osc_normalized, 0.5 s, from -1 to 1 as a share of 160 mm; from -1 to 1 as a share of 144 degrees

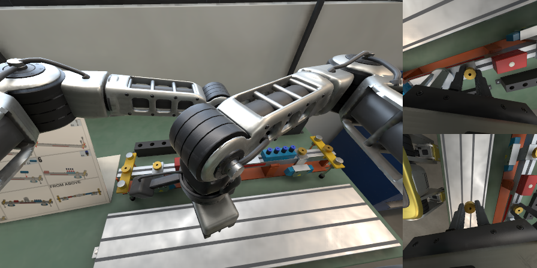R 224 -28 180, 1 1 -100, 97 25 1, 23. L 389 -72 114, 0 0 -100, 52 85 0, 25. Base. Head -7 46. Camera 120 -10 506, 69 -8 -72, -12 -99 0

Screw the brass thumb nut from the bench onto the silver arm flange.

[0.135, -0.157, 0.458, 0.000, 0.000, 0.000, 0.98, 0.007, 0.005, -0.002, 0.000, 0.000, -0.423, 0.99, 0.000, 0.000, 0.000, 0.000, 0.000]
